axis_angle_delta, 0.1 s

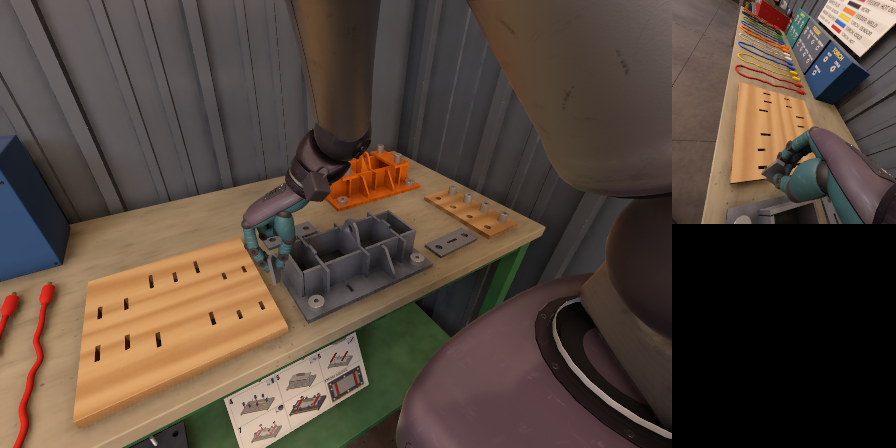R 442 168 99, -7 2 -100, 53 85 -2, 1, tips 15 38 124, 24 54 125, 6 54 125, -9 41 58, -21 40 52. Base. Camera 60 273 434, 71 -42 -56, -50 -87 1

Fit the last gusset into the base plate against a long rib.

position: -0.5 -1.9 0.8; rotation: -0.03 0.05 -1.00 20.0; gripper: 0.0; thumb: 0.1 1.4 -0.5; index: -0.2 -0.6 -0.2; middle: 0.0 -0.6 -0.3; ring: -0.1 0.1 -0.1; little: 0.0 0.0 0.0
base: 0.0 0.0 0.0
